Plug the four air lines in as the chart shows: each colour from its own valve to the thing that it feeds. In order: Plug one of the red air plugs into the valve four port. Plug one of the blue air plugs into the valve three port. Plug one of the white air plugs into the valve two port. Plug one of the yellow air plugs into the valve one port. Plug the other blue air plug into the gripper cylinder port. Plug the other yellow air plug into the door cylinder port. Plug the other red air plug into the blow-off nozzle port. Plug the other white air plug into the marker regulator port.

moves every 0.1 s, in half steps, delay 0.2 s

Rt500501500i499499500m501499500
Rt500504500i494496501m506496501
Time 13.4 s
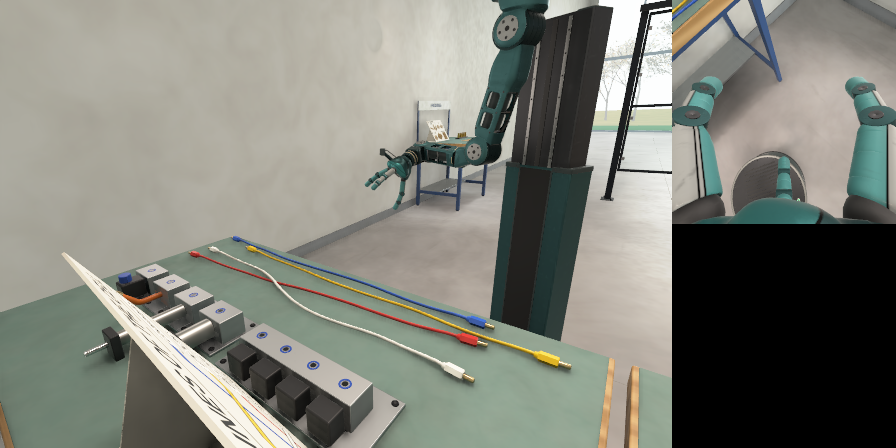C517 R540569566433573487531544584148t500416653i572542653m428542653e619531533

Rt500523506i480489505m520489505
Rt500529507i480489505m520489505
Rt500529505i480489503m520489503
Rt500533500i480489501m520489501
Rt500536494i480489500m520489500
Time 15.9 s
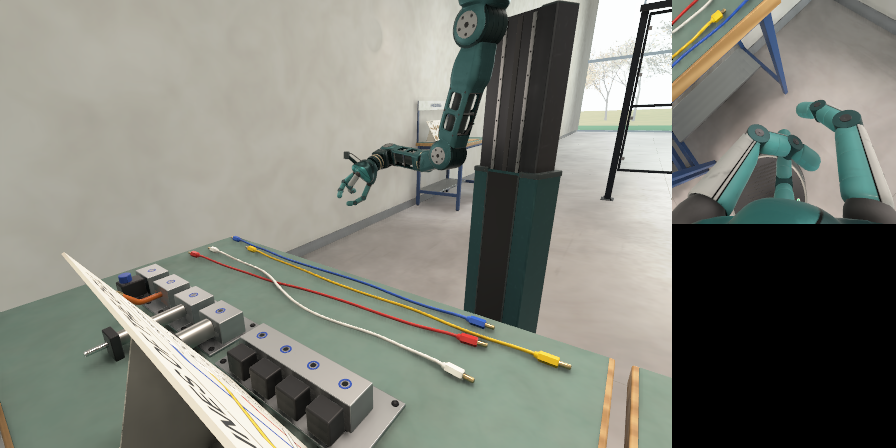C517 R499569547433573486530544585037t500529605i522513652m478513652e576531513

B574500503
B573500501
B569500503
B566500504
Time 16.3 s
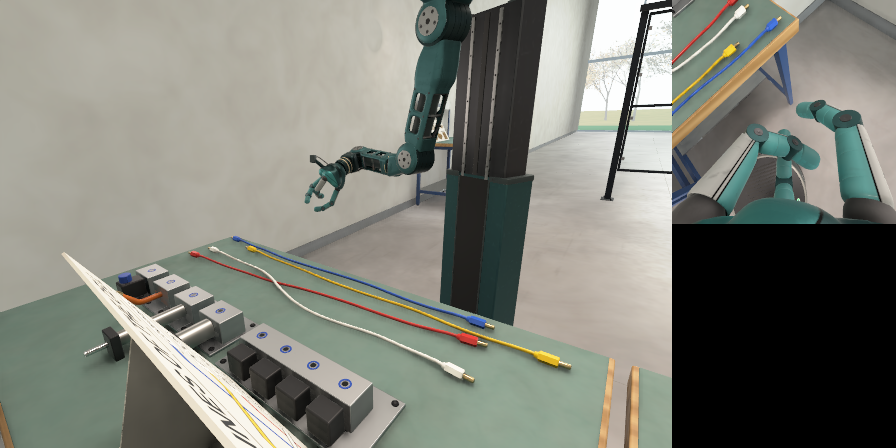C517 R467569531433573485529544585037t500529606i522513652m478513652e548531500

B561500503
B555500503
B548500502
B541500502
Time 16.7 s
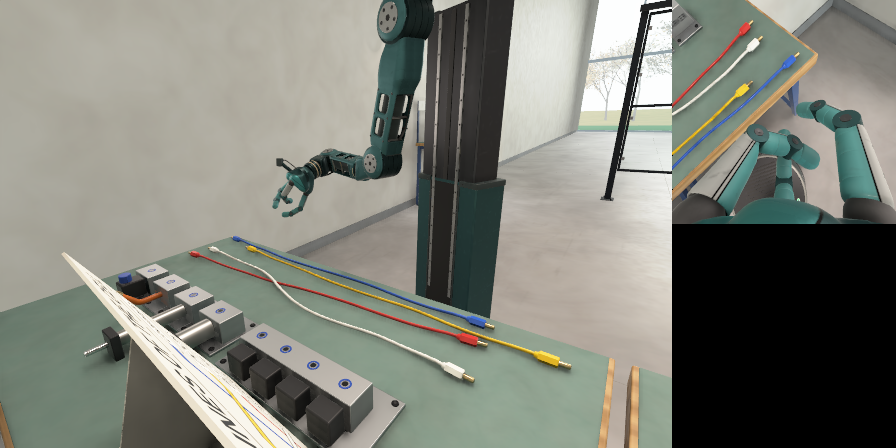C517 R446569520433573485529544585037t500529606i522513652m478513652e525531489

B532500502
B523500501
B514500501
hold
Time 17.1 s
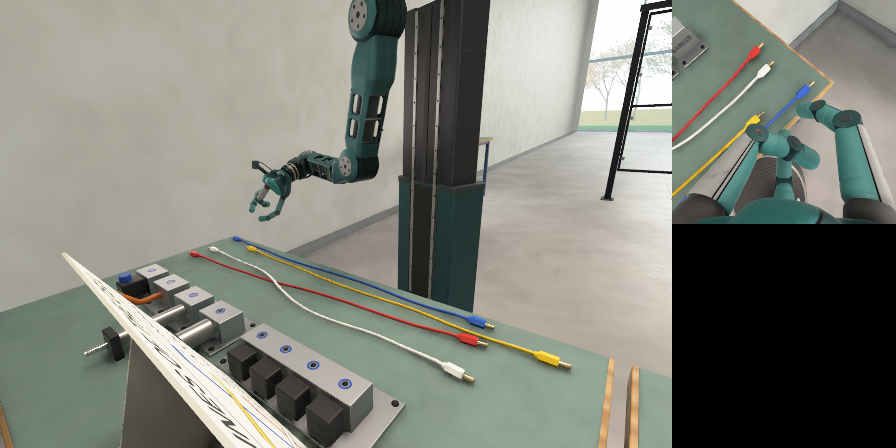C517 R431569513434573485528543586037t500529606i522513652m478513652e512531482

hold
hold
hold
hold
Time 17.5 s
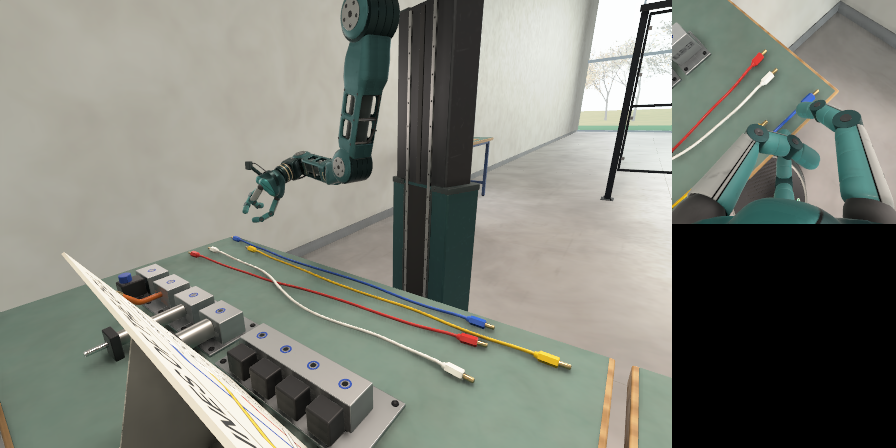C517 R430569512433573484528544586037t500529606i522513652m478513652e511531482

hold
hold
hold
hold
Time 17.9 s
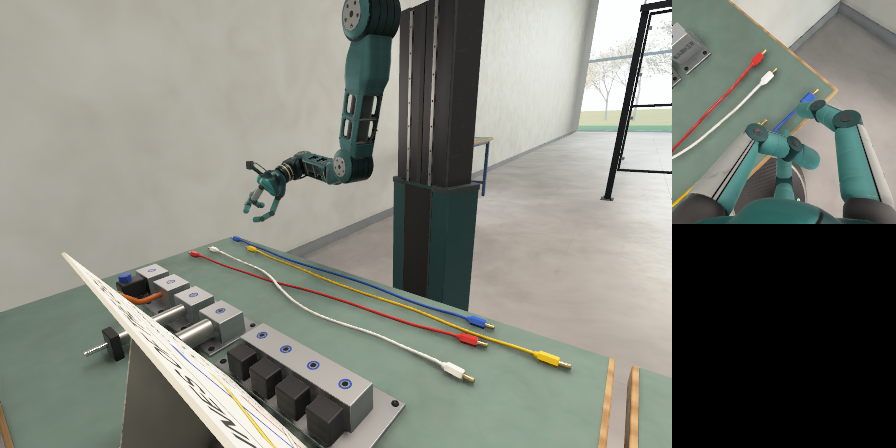C517 R430569512433573484528544586037t500529606i522513652m478513652e511531482

R509500482501496496500
R518500458500490494500
R530500424500484487500
R541498402502478484500
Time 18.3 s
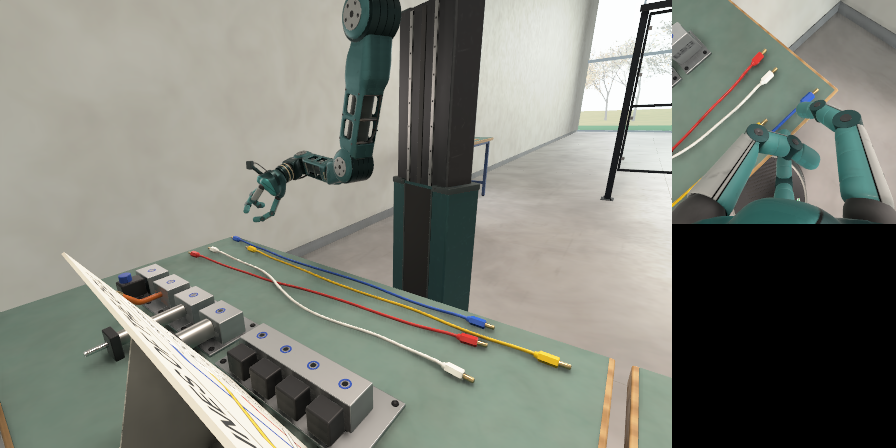C517 R431569510435574484527543586037t500529606i522513652m478513652e512531480

R550498384503474482500
R553496375503470480500
R556498373503470480500
R558496374501468479500
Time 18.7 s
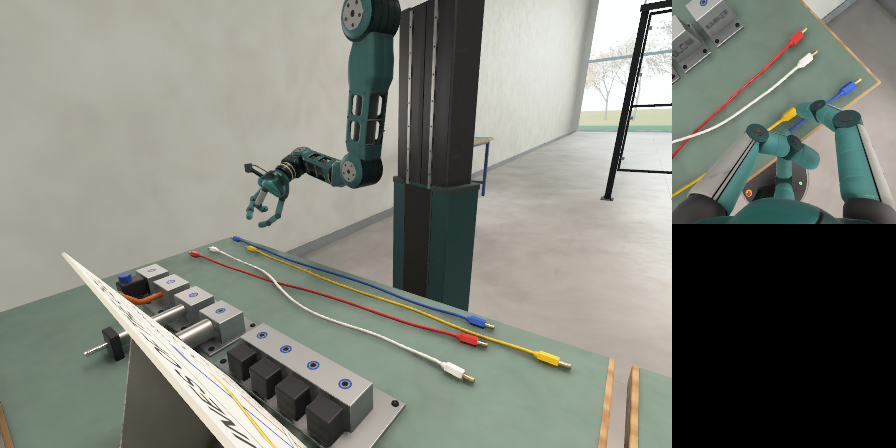C517 R441569485449582475516538591037t500529606i522513652m478513652e519533469

R559496375499468478500
R561494376499466478500
R563494376499464478500
R566492380499462478500
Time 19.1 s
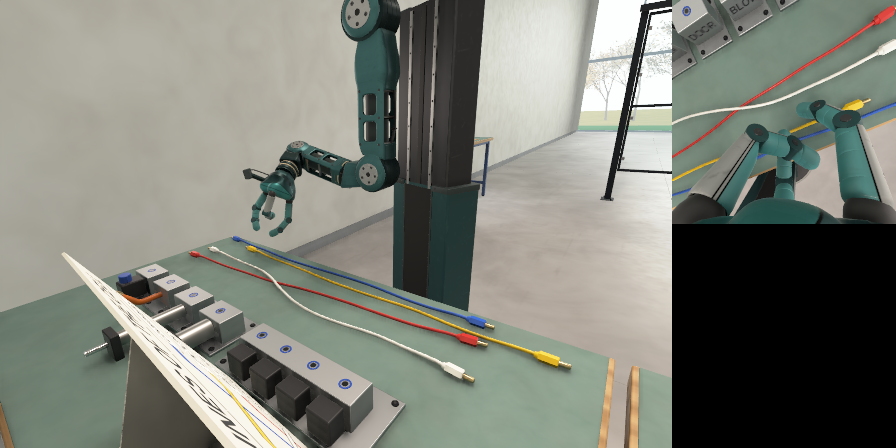C517 R453568463466589468503535594037t500529606i522513652m478513652e529533462

R571490383498460478500
R575488385496456477500
R581486391494454476500
R586484395494452476500
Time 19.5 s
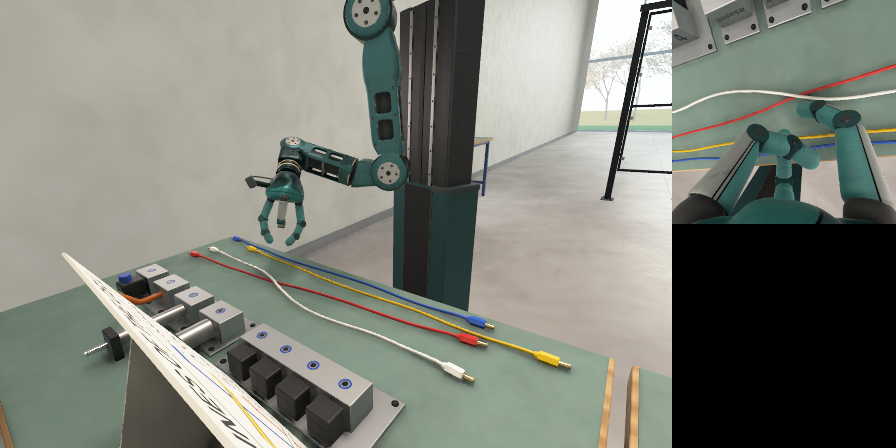C517 R468567438490592463483535592037t500529606i522513652m478513652e534532464

R595482401493452478500
R599482405492454480500
R606484411490456481500
R609486415487458482500
